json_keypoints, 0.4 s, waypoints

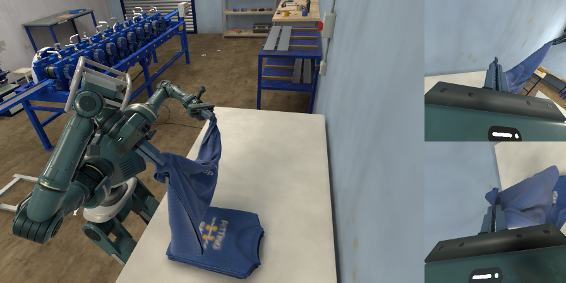R 423 -285 1393, 70 0 -71, -71 0 -70, 5. L 408 195 1236, 71 -70 7, -70 -69 19, 3. Base. Camera 718 -745 1817, -26 77 -58, 96 27 -7
{"right": {"points": [338.8, -285.5, 1478.5, 432.1, -285.2, 1402.0, 414.5, -285.2, 1384.5]}, "left": {"points": [323.1, 278.7, 1227.1, 400.1, 186.7, 1238.2, 416.1, 202.4, 1233.9]}, "base": [0.0, 0.0, 0.000]}

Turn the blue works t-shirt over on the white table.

{"right": {"points": [338.4, -285.7, 1478.7, 430.1, -285.5, 1400.7, 415.9, -285.4, 1386.6]}, "left": {"points": [322.7, 278.8, 1226.4, 402.4, 189.3, 1237.3, 416.0, 203.8, 1239.4]}, "base": [-0.2, -0.2, 0.000]}
